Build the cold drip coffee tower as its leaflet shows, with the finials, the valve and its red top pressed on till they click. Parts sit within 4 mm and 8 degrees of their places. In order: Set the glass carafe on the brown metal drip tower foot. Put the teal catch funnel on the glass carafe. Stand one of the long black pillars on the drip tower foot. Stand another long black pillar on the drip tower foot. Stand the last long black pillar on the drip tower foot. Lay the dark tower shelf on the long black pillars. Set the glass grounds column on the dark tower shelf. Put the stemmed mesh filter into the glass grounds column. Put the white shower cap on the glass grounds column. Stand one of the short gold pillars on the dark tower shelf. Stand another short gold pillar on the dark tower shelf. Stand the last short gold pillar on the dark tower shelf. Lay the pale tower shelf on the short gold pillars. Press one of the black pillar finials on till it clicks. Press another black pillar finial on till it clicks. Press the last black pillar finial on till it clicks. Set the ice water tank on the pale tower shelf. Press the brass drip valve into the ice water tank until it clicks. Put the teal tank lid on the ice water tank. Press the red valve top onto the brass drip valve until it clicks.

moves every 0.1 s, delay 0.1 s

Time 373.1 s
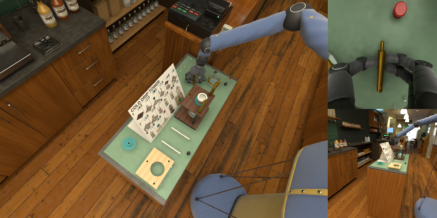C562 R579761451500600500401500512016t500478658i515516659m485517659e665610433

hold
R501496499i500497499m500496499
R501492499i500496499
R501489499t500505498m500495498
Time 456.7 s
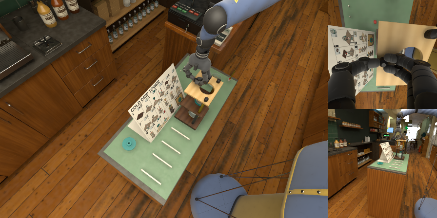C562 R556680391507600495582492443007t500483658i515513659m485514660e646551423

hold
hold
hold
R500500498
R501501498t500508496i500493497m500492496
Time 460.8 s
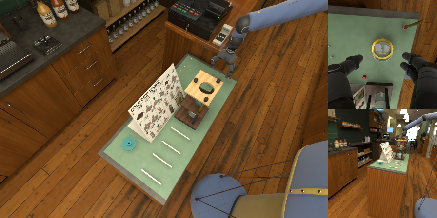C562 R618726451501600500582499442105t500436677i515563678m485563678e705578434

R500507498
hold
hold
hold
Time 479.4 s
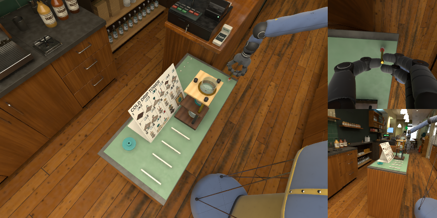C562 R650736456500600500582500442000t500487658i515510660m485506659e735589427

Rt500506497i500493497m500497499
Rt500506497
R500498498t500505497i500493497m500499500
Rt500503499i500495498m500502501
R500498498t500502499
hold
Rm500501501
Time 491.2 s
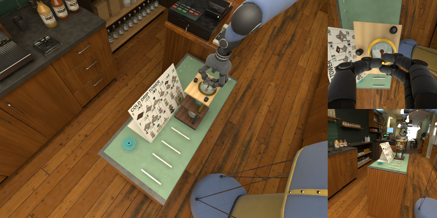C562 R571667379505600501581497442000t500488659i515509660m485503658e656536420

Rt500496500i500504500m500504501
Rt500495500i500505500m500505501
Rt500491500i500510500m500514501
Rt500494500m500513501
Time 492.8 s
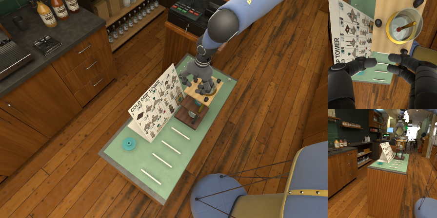C562 R548664368505600502587497451025t500475659i515523660m485523660e632532410

R459518476501494501500t500498500i500503500m500503500e456514480
R458518475501494501500e456516478
R456518474501494502500t500498500i500502500m500502500e458516476
R456518475501494502500t500498500i500502500e459517475
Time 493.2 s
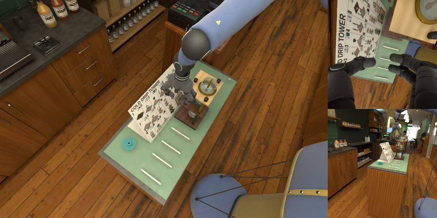C562 R526674357505600504592497460031t500473659i515526660m485526660e610537400

R457518475501494501500t500497500i500502500m500502500e460518473
R458518476501494501500e461518471
R457519475501494501500t500497500i500503500m500503500e462520469
R456518475501494502500i500502500e464520468
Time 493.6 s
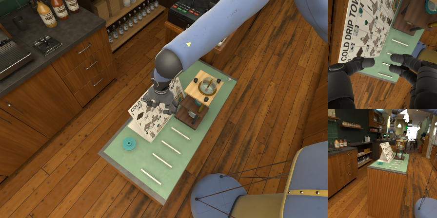C562 R506683347504600505595498469036t500470659i515528660m485528661e591544387

R457519475501494502500t500497500i500503500m500503500e465522466
R457518476501494502500t500498500e466522464
R457519476501494501500t500498500i500502500m500502500
R457518477501494501500
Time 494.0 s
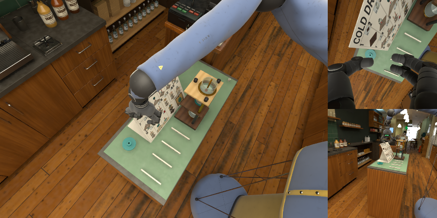C562 R486692337503600506598498478041t500467659i515531661m485531661e575553371

R457521476501493502500t500498500i500503499m500503499
R459522477501493502500t500498500
R462527479502494502500t500498500i500502500e475548465
R469535482501496502500m500501500e480559474
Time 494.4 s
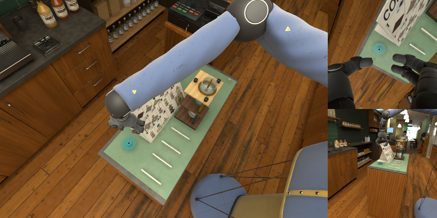C562 R467702327502600508599499488046t500465659i515534660m485534660e561564352

R479544488501497501500t500499500e485558478
R488549493e489559481
R495552497
R499552500e499553490
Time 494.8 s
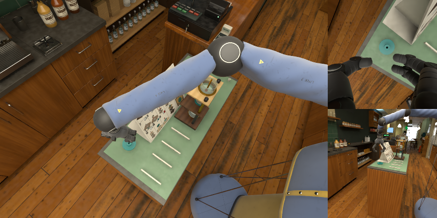C562 R458722322502600508600499492047t500464659i515534660m485534660e554589342

R504549502e503549495
R512546506
R516537510
R517527509
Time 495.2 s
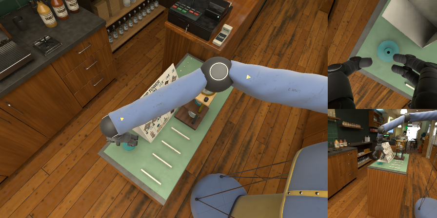C562 R460744324502600509600499492047t500464659i515534660m485534660e554607340

R512513507
R507505503500500501500
hold
R501498499
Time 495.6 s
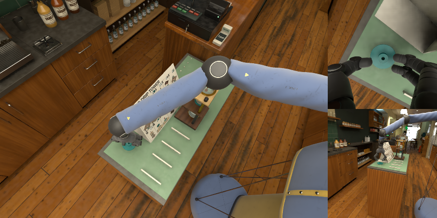C562 R465750326500600509600500492047t500464659i515534660m485534660e556611345

hold
R501502499
R502510499500501500500
R502516498
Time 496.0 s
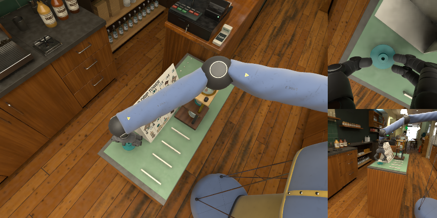C562 R465751326501600509600500492047t500464659i515534660m485534660e557612346

R501517498
R501514498
R501506498
hold
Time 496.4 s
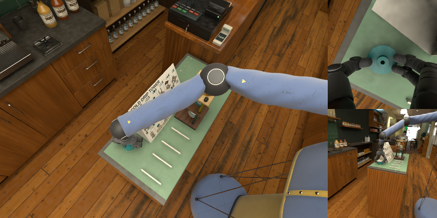C562 R465758326501600508600500491047t500464659i515534660m485534660e557617343

hold
Rt500504500i500495500m500495500
hold
Ri500495500m500495500
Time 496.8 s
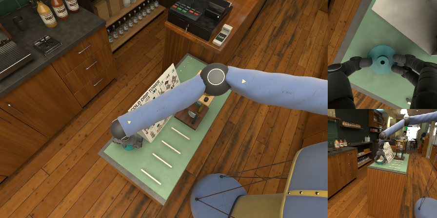C562 R465758326501600509600500491044t500466659i515532660m485532660e557618343

Rt500506500i500495500m500495500
Ri500495500m500495500
Ri500495500m500495500
Rt500503500i500495500m500495500
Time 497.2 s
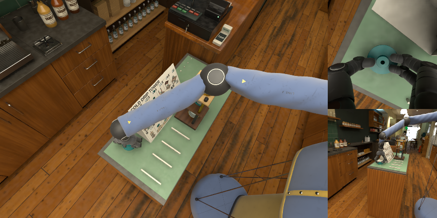C562 R465758326501600509600500491032t500472659i515526660m485526660e557618343

Ri500495500m500495500
Rt500503500i500495500m500495500
Rt500503500i500495500m500495500
Rt500504500i500495500m500495500
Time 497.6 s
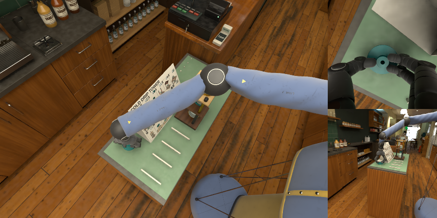C562 R465758326501600509600500491024t500475659i515521660m485521660e557618343

Rt500499500i500498500m500501500
Rt500502499i500499499m500498499
Rt500505497i500497498m500496498
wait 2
Rt500505498i500495498m500494498
hold
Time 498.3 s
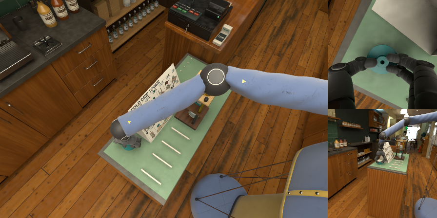C562 R465758326501600509600500491021t500476658i515519660m485520660e557618343

hold
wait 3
R502499500
hold
hold
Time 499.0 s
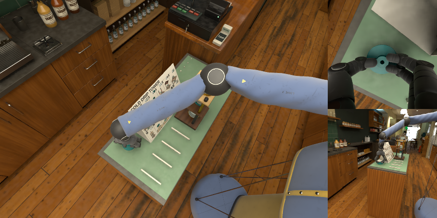C562 R465758326501600509600500491020t500476658i515518660m485519660e557617343

R501492499
R501485499
R501481500
R501482499
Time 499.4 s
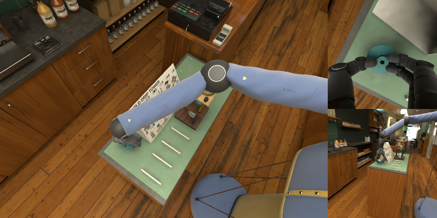C562 R465754326500600509600500491020t500476658i515518660m485519660e557615345

R501488499t500506498i500495498m500494497
hold
Rt500505498m500495497
hold
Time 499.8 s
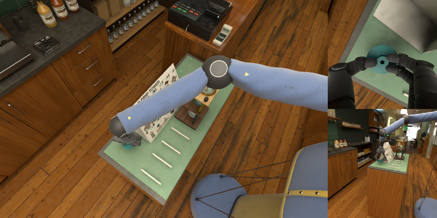C562 R465750326500600509600500491020t500476658i515518660m485519660e557612346

R500497499
R498490498
R494481495
R488472491
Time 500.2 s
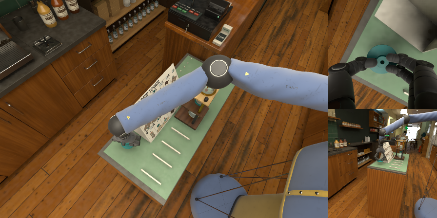C562 R464748326500600509600500491020t500476658i515518660m485519660e557611346

R483465488
R488457491m500494497
R496450496t500506498
R501448500i500494497m500493496
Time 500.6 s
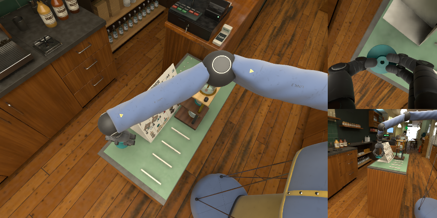C562 R458731322500600509600501491020t500476658i515518660m485519660e554602342

R502447500500500499500t500507497e499466501
R505447501e502466504
R508448502
R515451506
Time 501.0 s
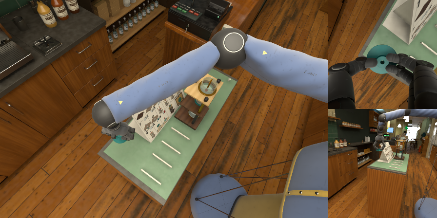C562 R459708323500600509600501491020t500477658i515518660m485519660e556586347

R522455510e513463521
R530462516e517460525
R537468519e522466532
R542475521499500498500
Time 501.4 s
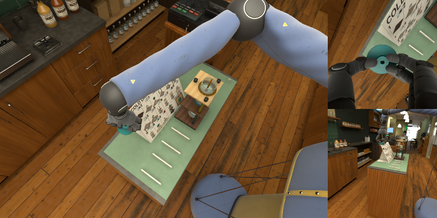C562 R470690328500600509600501491019t500477658i515518660m485519660e563568358

R543480522
R544482523
R545483523e530477532
R544483521e530470525
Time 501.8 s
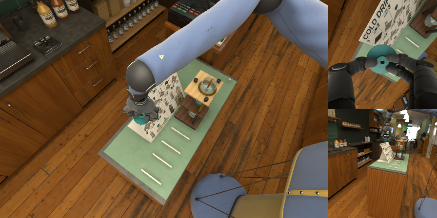C562 R489681338500600509600500491019t500477658i515518660m485519660e577558376

R544483521499500498500e532476527
R544482522e534484530
R545483523e535488530
R544483523e536489529
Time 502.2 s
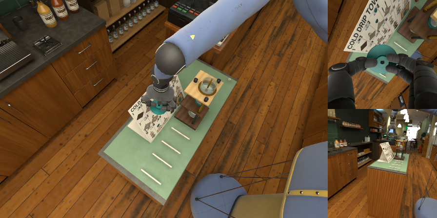C562 R509673348501600508600500491019t500477658i515518660m485519660e593546389

R544483523e537490528
R544483522e539490526
R544484521499500498500e540491524
R544483521e542491523
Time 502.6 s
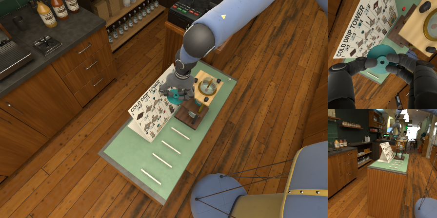C562 R528666358501600507600500491019t500477658i515518660m485519660e611540402

R544482522
R544482522t500506498i500493496m500492495
R544483522
R544483522500500498500e546494518
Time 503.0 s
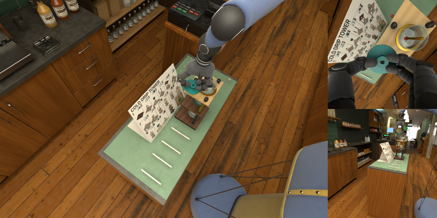C562 R548658368501600507600499491019t500477658i515518660m485519660e632535411

R543483522e547491514
R540486520e544483506
R536490517499501498500e539485504
R523499510
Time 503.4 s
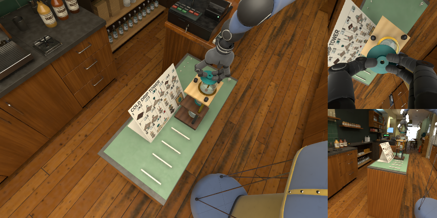C562 R567652377502600506600498491019t500476658i515518660m485519660e653530417

R510510504500500499500t500505499i500494497m500493496
R503509501t500504499i500495497m500494496
hold
Rm500494497
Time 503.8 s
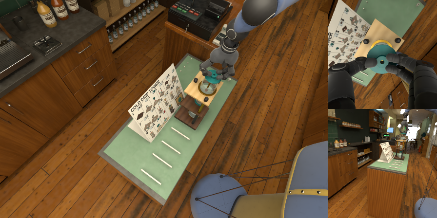C562 R571655380503600506600497491020t500476659i515518660m485519660e659530418

hold
hold
hold
R499499498
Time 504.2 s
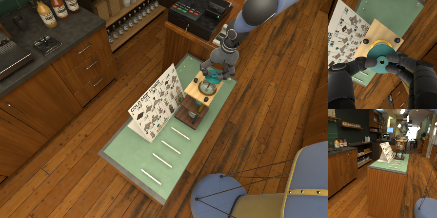C562 R572655380503600506600497491020t500476659i515518660m485519660e659530418

hold
hold
hold
hold
R501503498
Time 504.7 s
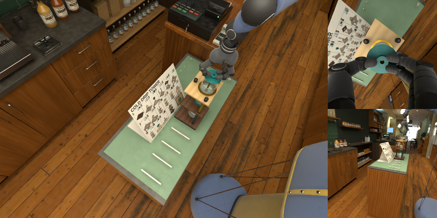C562 R571655380504600506600497491020t500476659i515518660m485518660e659530418

R501507498
R501505499
hold
hold
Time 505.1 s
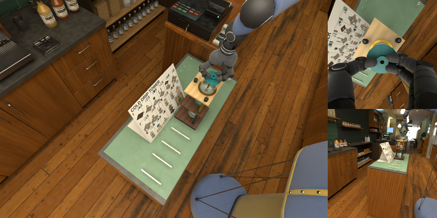C562 R572657380504600506600497491020t500476659i515518660m485518660e658531419

hold
R501503497
R500507498
R500505499
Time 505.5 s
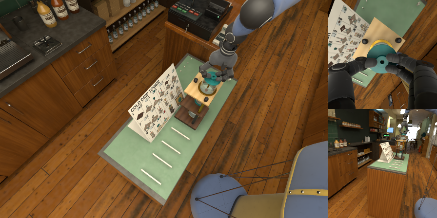C562 R572659379504600506600497491020t500476659i515518660m485518660e658532419

hold
hold
hold
hold
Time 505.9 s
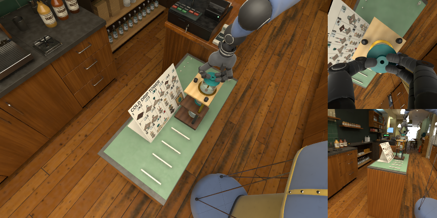C562 R572660380504600506600497491020t500476659i515518660m485518660e658533419

R500504498
R500509498
R500511498
R500509498e498506502
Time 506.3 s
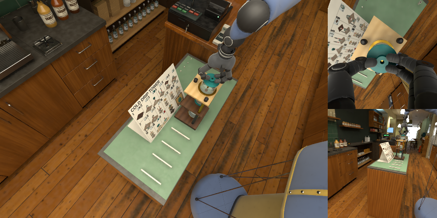C562 R572662380504600506600497491020t500476659i515518660m485518660e657534420

R500505498e500503501
hold
R501498498
hold
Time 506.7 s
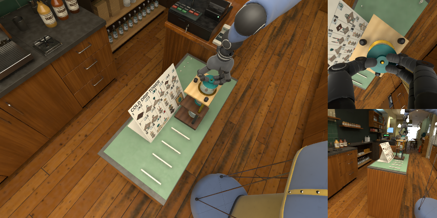C562 R572665380504600506600497491020t500476659i515518660m485518660e656535420

hold
R501499499499500501500
R501498499497500503500
R501498499
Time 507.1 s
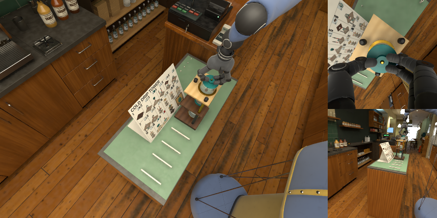C562 R572665380502600504600498491020t500476659i515518660m485518660e657535420

hold
hold
hold
hold
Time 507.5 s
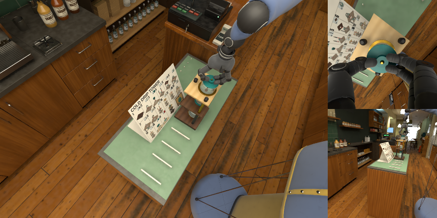C562 R572665380501600503600499491020t500476659i515518660m485518660e660537421

R501501498
R501504499
R501505499
R500504498
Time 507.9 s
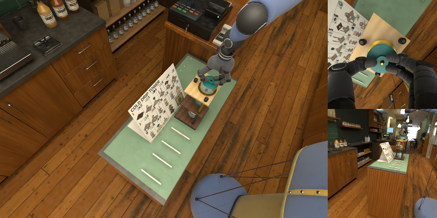C562 R572666380501600503600499491020t500476659i515518660m485518660e659537422

hold
R500500498t500506498i500495498m500495498
hold
Rt500507497i500494497m500494497
Rt500506498i500495498m500495498
Rt500502499i500498499m500498499
R500499498t500499500i500501500m500501500
Rt500498500i500502500m500502500
Rt500496500i500504500m500504500
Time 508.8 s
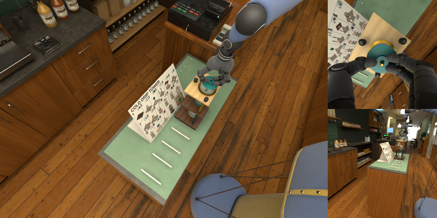C562 R572667380501600503600499491021t500475659i515519660m485519660e659538422

Rt500495500i500505500m500505500
Rt500490500i500514500m500512500
Rt500493500i500511500
Rt500496500
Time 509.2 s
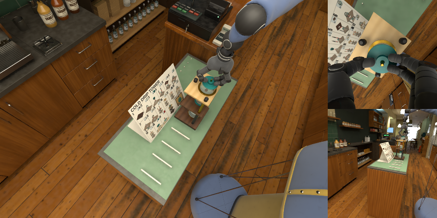C562 R572667380501600503600499491033t500470659i515525660m485525660e659538422

R501495498
R501486499
R500479504500501500500t500498501
R499478516500505499500t500500501i500498500m500498500e513493500
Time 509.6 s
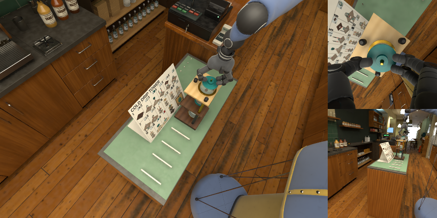C562 R572665380501600503600499491044t500465659i515533660m485532660e660537422

R498487529499509499500t500499500i500499500m500500501e513499502
R497504538499511499500t500502499i500498499m500499500e511510507
R497517544499513498500t500500499i500499500e506517509
R498522545499513498500
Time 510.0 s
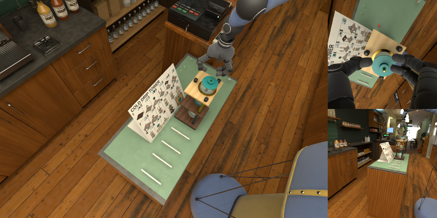C562 R571660392502600501598498479044t500465659i515532660m485532660e666537423

R498523545499513499500t500502499i500498499m500497499
R498522544500513500500t500503500i500499500m500498500
R498524542500514499500i500498500e497518506
R498528538500514499500t500502500i500500501
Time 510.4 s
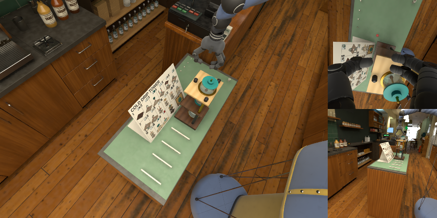C562 R570671414505600498591495459041t500466658i515530659m485530659e667545426

R498534534500512499500t500504499i500498500m500498500
R499541528500508500500t500501500i500499500m500500501
R499545520501504501500t500503499i500497499m500498499
R500549512t500500501i500500501m500500501e487527504
